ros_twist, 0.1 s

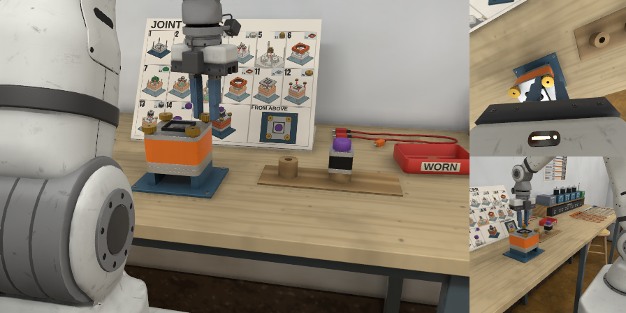R 540 9 121, -1 -1 -100, -29 -96 1, 24. Base. Camera -222 -220 334, 91 21 -35, 22 -97 -1

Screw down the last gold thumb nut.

twist: {linear: {x: 0.000, y: 0.000, z: 0.000}, angular: {x: 0.01, y: 0.00, z: -1.48}}
gripper: {position: 0.019}
cmd_vel: {linear: {x: 0.000, y: 0.000}, angular: {z: 0.00}}
